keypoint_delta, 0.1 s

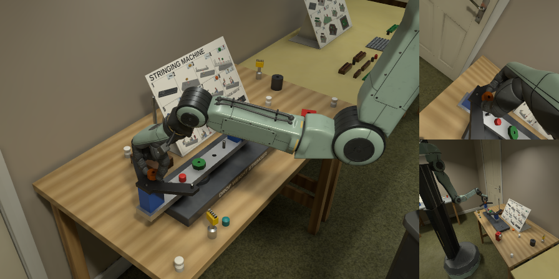R -143 704 813, 0 100 0, -83 0 56, 12, tips 20 34 148, 22 78 150, 8 54 76, -13 52 68. Base. Camera 895, 0 59 81, 100 -1 0

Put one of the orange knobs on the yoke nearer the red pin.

R499502501489500504515500497t502521494i502479493m500499501r500500500 B500500500
